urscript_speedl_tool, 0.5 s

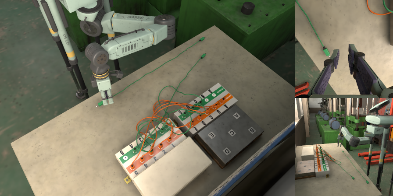R -170 896 536, 4 98 -18, 29 -18 -94, 21. Base. Camera 1009, 1 86 52, 100 -1 0

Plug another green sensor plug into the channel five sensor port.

speedl(in_tool([-0.030, -0.076, 0.015, 0.19, -0.23, -0.61]), a=5)
rq_move(211)
set_base([0.000, 0.000, 0.000])
